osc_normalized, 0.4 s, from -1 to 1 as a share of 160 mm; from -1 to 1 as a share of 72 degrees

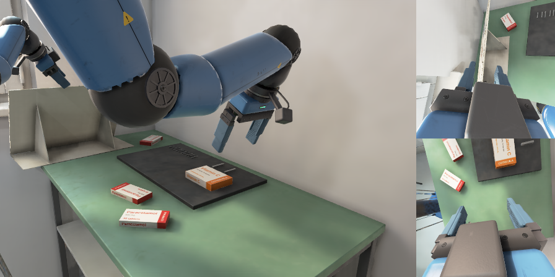R 563 -37 211, 0 44 -90, 100 0 0, 94. L 398 670 292, 62 36 -70, 0 -88 -47, 46. Base. Camera 93 -509 405, 61 74 -28, 77 -63 2

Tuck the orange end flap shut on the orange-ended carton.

[0.000, 0.000, 0.000, 0.000, 0.000, 0.000, -1.00, -0.008, 0.038, -0.006, 0.000, 0.000, 0.000, 0.03, 0.000, 0.000, 0.000]
